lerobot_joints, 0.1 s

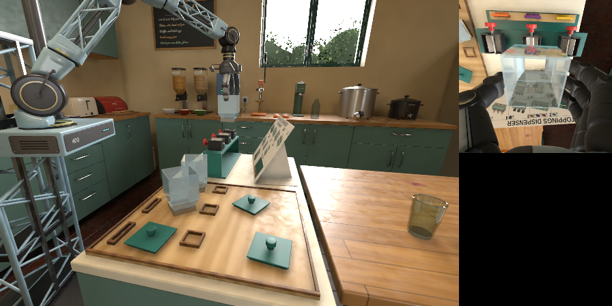R joints -30 32 -4 79 1 68 -46, 725 342 372, 1 -1 -100, 31 95 0, 90, tips 0 -59 176, 30 54 178, 0 54 178, -30 54 178. Torso joints 495. Base. Camera 651 -780 394, 7 96 -28, 100 -7 1
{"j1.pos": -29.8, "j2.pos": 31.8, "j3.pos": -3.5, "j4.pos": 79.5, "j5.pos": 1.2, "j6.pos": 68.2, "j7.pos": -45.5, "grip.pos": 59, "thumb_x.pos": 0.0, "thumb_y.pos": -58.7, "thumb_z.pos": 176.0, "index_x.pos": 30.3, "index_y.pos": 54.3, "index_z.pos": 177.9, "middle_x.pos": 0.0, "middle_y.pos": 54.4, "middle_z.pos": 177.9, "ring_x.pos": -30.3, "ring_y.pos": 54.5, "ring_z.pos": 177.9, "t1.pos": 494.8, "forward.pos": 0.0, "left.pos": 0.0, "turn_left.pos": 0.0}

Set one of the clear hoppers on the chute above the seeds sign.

{"j1.pos": -32.5, "j2.pos": 35.5, "j3.pos": -2.6, "j4.pos": 71.7, "j5.pos": 1.0, "j6.pos": 72.1, "j7.pos": -42.0, "grip.pos": 49, "thumb_x.pos": 0.0, "thumb_y.pos": -29.8, "thumb_z.pos": 172.3, "index_x.pos": 30.3, "index_y.pos": 37.1, "index_z.pos": 176.3, "middle_x.pos": 0.0, "middle_y.pos": 37.2, "middle_z.pos": 176.3, "ring_x.pos": -30.3, "ring_y.pos": 38.4, "ring_z.pos": 176.4, "t1.pos": 494.9, "forward.pos": -0.1, "left.pos": 0.0, "turn_left.pos": 0.0}
